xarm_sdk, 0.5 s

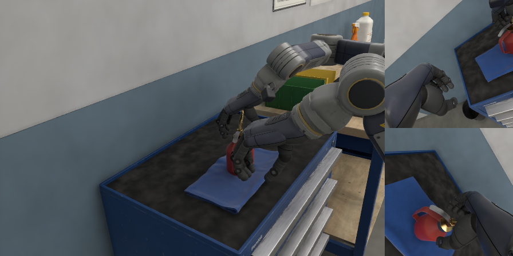R 501 -340 126, -6 -12 -99, 90 -44 0, 66, tips 15 6 124, 21 87 126, 4 87 125, -13 87 122, -27 88 109. L 542 -42 194, 13 -10 -99, -78 60 -17, 20, tips 15 -29 124, 21 -64 125, 4 -64 125, -13 -65 122, -28 -66 109. Camera 707 439 515, -9 -91 -41, -99 13 -6
right.set_servo_cartesian([500.7, -340.3, 126.0, -179.8, 8.0, 64.2])
right.set_gripper_position(581)
right.move_thumb(14.7, 6.2, 124.5)
right.move_index(21.5, 86.9, 125.8)
right.move_middle(3.7, 86.8, 125.2)
right.move_ring(-12.5, 87.0, 122.1)
right.move_little(-27.1, 88.4, 109.4)
left.set_servo_cartesian([541.9, -42.3, 194.3, -170.3, -0.1, -127.2])
left.set_gripper_position(177)
left.move_thumb(15.4, -29.4, 124.1)
left.move_index(21.3, -64.1, 125.1)
left.move_middle(3.6, -64.5, 124.9)
left.move_ring(-12.5, -64.9, 121.9)
left.move_little(-27.6, -66.4, 109.1)

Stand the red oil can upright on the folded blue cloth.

right.set_servo_cartesian([495.9, -334.6, 207.2, -179.8, 8.0, 64.2])
right.set_gripper_position(585)
right.move_thumb(14.8, 5.6, 124.4)
right.move_index(21.4, 87.1, 125.8)
right.move_middle(3.8, 87.6, 126.1)
right.move_ring(-12.5, 87.2, 122.1)
right.move_little(-27.3, 88.7, 109.1)
left.set_servo_cartesian([541.8, -42.1, 194.4, -170.3, -0.1, -127.3])
left.move_thumb(15.4, -29.7, 124.3)
left.move_index(21.4, -64.0, 125.2)
left.move_ring(-12.5, -64.1, 121.6)
left.move_little(-27.5, -66.5, 109.1)
